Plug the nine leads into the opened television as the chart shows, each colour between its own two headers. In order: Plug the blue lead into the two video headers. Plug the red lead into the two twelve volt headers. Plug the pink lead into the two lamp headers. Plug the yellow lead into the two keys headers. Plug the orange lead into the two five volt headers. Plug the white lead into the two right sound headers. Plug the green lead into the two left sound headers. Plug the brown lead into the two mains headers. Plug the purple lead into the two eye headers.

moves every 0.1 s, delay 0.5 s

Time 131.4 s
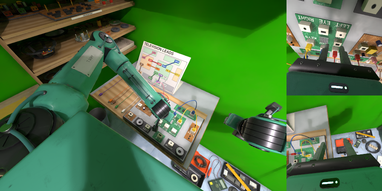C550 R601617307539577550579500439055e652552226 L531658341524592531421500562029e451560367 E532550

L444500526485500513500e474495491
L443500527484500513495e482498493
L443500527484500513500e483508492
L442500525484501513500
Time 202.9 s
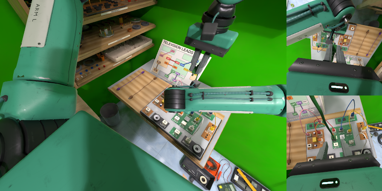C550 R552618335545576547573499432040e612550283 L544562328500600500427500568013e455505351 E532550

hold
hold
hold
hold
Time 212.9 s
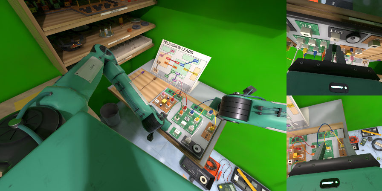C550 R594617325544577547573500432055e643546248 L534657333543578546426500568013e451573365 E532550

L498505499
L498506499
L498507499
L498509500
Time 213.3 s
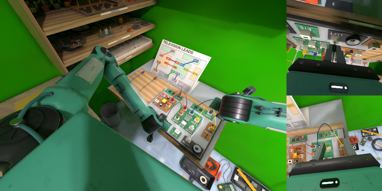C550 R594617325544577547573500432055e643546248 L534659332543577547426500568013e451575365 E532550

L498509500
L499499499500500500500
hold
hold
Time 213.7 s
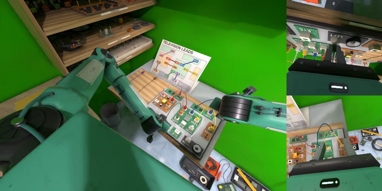C550 R594617325544577547573500432055e643546249 L534660333544577547426500568013e451577365 E532550

hold
hold
hold
L499501500500500501500
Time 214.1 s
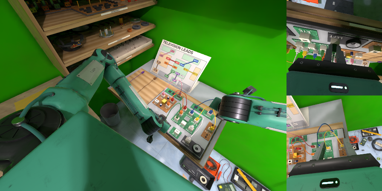C550 R594617325544577547573500432055e643546249 L534661333544577547426501568013e450578365 E532550

hold
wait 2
L500499500500500500500
hold
hold
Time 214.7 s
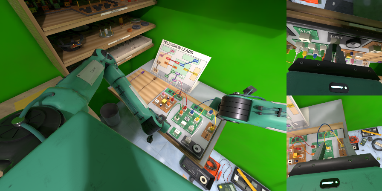C550 R594616325544577547573500432055e643546249 L534661333544577547427500568013e450578365 E532550

hold
L500499499
hold
hold
hold
L499499499500500500517
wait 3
L499498498
L495492495
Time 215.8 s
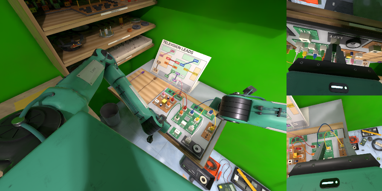C550 R594617325544577547573500432055e643546248 L534661332543577547427500568013e451578365 E532550

L489488495498500502500
L480490506494500507500
L474494520489500511500e470464504
L467500533483500516500e460460501
L462504541479500519503e455465497
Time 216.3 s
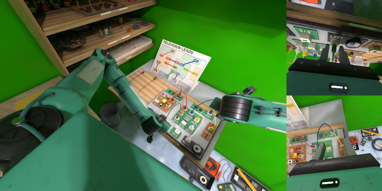C550 R594617325544577547573500432055e643546248 L534661332543577547427500568030e450578365 E532550

L460504544478499520500e460475495
L460503545478499520500e473486495
L460503544477500521500e486493497
L461502544477500521494e500496501
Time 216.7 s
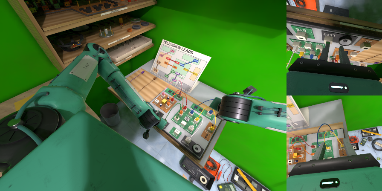C550 R594616325544577547573500432055e643546248 L526657335536584540427499568030e442569366 E532550

L460501544478500521500e512501503
L459500544478500521500e521507505
L460499543478500521500
L461500541478500522500
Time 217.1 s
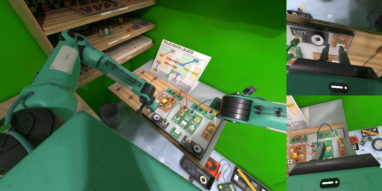C550 R594616325544577547573500432055e643546248 L510659354509599510426499568033e426558364 E532550

L466504535477501522500
L474508525479501520500
L485510511485501515500
L494509500491501511500
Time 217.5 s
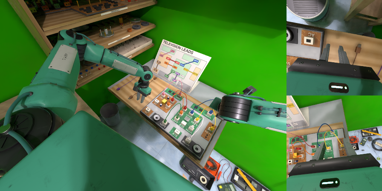C550 R594616325544577547573500432055e643546248 L492660374479595477426500568027e428558364 E532550

L498507496496501507500
L499504497498501504500
L499502498499500502500
hold
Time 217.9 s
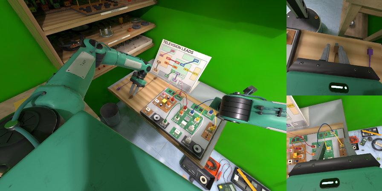C550 R594616324544577547573500432055e643546248 L478662389454572448426502567027e445569365 E532550

hold
hold
hold
hold
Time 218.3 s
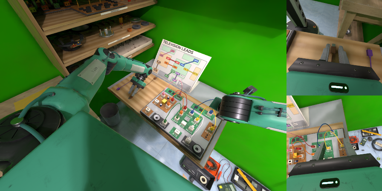C550 R594616324544577547573500432055e643546248 L476665390447562442426500568027e454577364 E532550

L499500498
L499502497500499500500
L498504496501498500500
L499504497e506503499
L499504498
L500504499500500500500
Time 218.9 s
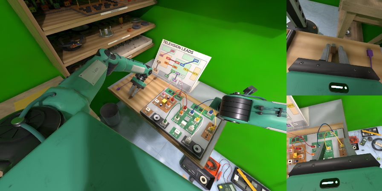C550 R594616324544577547573500432055e643546248 L476666390447561442426500568027e455578364 E532550

L500505498
L500505498
L499505498
L499504498
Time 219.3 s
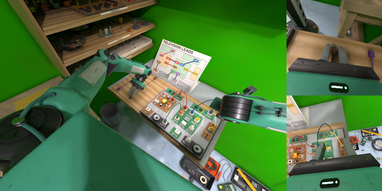C550 R594616324544577547573500432055e643546248 L476668389448561441425500566027e454578364 E532550

L500504498
L500503499
L500499498
hold
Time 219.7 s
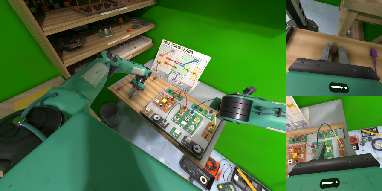C550 R594616324544577547573500432055e643546248 L476670389448561441425500566027e456580363 E532550

L499499499
hold
hold
hold
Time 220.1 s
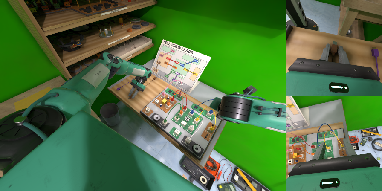C550 R594616324544577547573500432055e643546248 L476672389448561441425500566027e457582363 E532550

L500499499500500500474
hold
hold
hold
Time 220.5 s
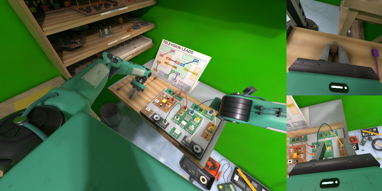C550 R594616324544577547573500432055e643546248 L476672389448561441425500566027e456582363 E532550

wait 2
L499492499
L499485499501500500500
L500479499502500498500
L502475499504500496500
L507469505508500493500
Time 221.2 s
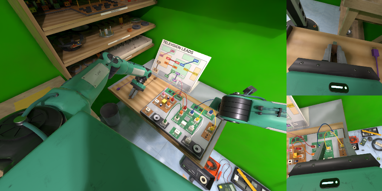C550 R594616324544577547573500432055e643546248 L476672389448561441425500566017e456582363 E532550

L513463513512500489500e479465504
L522460523516500485500e483463503
L529461530518500483500e487468501
L534464534518501483500e496476501
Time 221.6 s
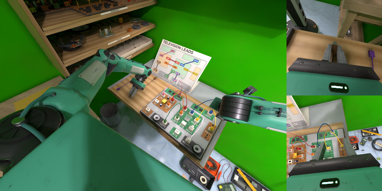C550 R594616324544577547573500432055e643546248 L476667389448563442425500566017e453577364 E532550

L537468536517501485500
L539471538516500486500
L540473539514500487500
L539473540514501487500e523495502
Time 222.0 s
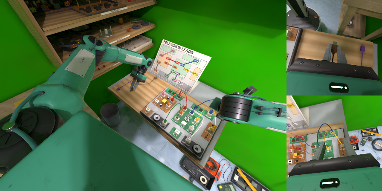C550 R594616324544577547573500432055e643546248 L481652395459579454425500567017e443562366 E532550

L538472540514501488500e526493501
L531472534512500490500e523493500
L523473525509500493500
L513473515505500495500
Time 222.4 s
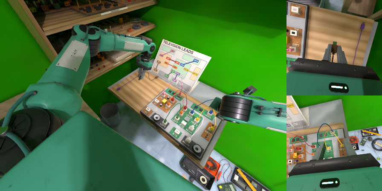C550 R594616324544577547573500432055e643546248 L497638411479595477426500567017e442553366 E532550

L507470507503500497500
L502470501
R498499499 L500469497
R490500504 L498465492
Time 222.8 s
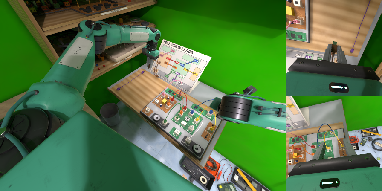C550 R594616324544577547573500432055e643546248 L513627428496600495426500568017e450550366 E532550

R479500510 L498459488e496479497
R466500517 L499452483e494474495
R455500522 L500444478e493472494
R448501525 L499442472e490473493
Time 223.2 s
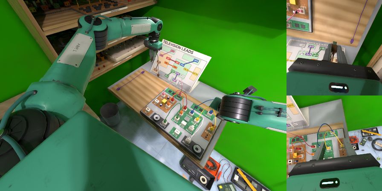C550 R594616324544577547573500432055e643546248 L517615433500600500426500568017e451546366 E532550

R445501526 L499442467e489473492
R444500526 L500445461e487475491
R444499526 L500449456e486477490
R444500527 L499461450e483481490
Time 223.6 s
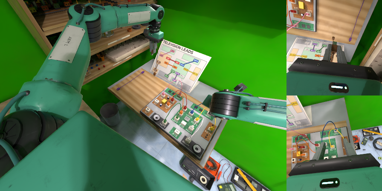C550 R586617329544577547573500432055e637547257 L516597428500600501426500568017e447536364 E532550

R445500529 L498474446e481486491
R447500528 L498486445e481492493
R448500527 L498495446e483495494
R450501526 L499499449
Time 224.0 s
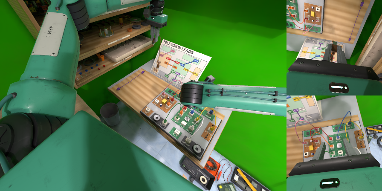C550 R563617340544577547573499432055e620549277 L516574415500600501426500568017e440524360 E532550

R455501524 L500499453
R468501517 L501500458
R480500509 L501500463
R491499504 L501500469e496496497
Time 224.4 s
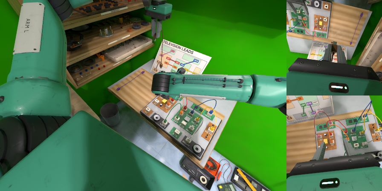C550 R539618353544577546573499432055e597552291 L516561394500600501426500568017e430517356 E532550

R496499501 L500499474
R498499499 L499499480
L499499486
L500499492
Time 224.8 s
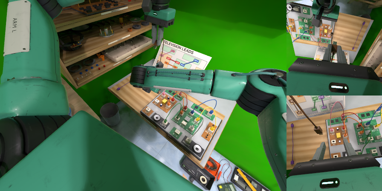C550 R520619363544577546573499432055e578556298 L515561374500600501426500568017e425515353 E532550

R501499499
hold
hold
L500499498
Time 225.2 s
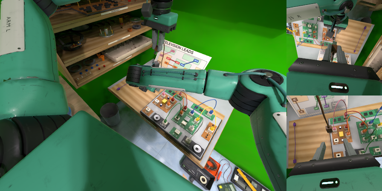C550 R517619365544577547573500432055e574556299 L515561364500600500426500568017e423514352 E532550

hold
R501498498 L500499498
L501499497
hold
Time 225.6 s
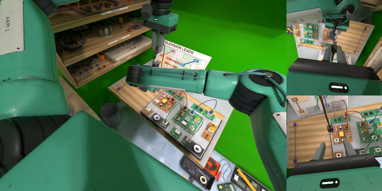C550 R517619365544577547573500432055e574556299 L515561362500600500426500568017e423514352 E532550

hold
hold
R504499503500500500503
R509499509501500500490
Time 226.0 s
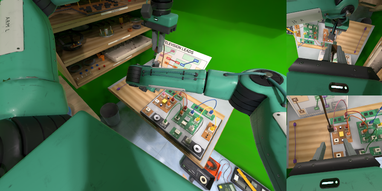C550 R517619365544577547573500432055e574556299 L515561362500600500426500568017e423514352 E532550

R513499513
R515499514500500500485
R513499512
R509499508
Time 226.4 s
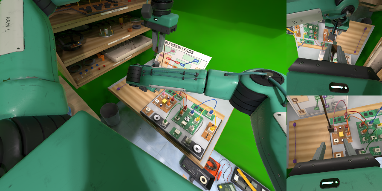C550 R517618365544577547573500432055e574556299 L515561361500600500426500568017e423514352 E532550

R504499503
hold
hold
R501498498501500500460
